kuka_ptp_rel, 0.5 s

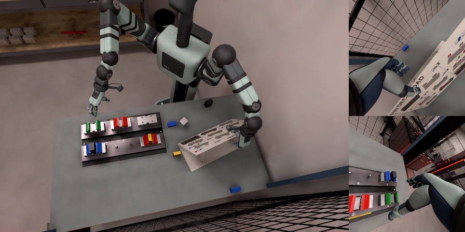R joints 152 19 32 108 38 -10 -9, 539 -159 1178, 0 0 -100, 100 0 0, 81, tips 13 -10 103, 18 89 104, 3 90 105, -11 90 102. L joints 160 2 -65 111 -24 -48 11, 294 482 1190, -32 -38 -87, -48 -72 50, 52, tips 12 -8 104, 17 -72 105, 3 -72 105, -10 -72 102. Torso joints 819. Base. Camera 766 346 2129, -38 -17 -91, -55 83 8

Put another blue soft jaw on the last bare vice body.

R: PTP_REL {A1 -0.06, A2 -0.01, A3 -0.02, A4 -0.08, A5 -0.02, A6 -0.01, A7 -0.04}
L: PTP_REL {A1 0.51, A2 -0.21, A3 -0.02, A4 -0.77, A5 -0.03, A6 -1.23, A7 0.22}
L: GRIP(70.4)
L: SET_thumb({thumb_x -0.1, thumb_y 5.2, thumb_z 0.1})
L: SET_index({index_x 0.0, index_y -4.9, index_z 0.1})
L: SET_middle({middle_x 0.0, middle_y -4.7, middle_z 0.0})
L: SET_ring({ring_x 0.0, ring_y -4.4, ring_z 0.1})
